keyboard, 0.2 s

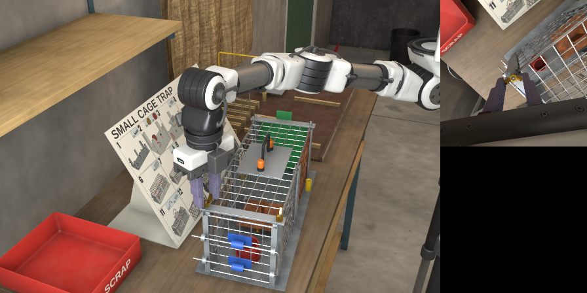R -38 548 739, 0 100 0, 72 0 70, 31. Base. Camera 732, -1 51 86, 100 2 0

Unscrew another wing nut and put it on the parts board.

> r1 q22 x10
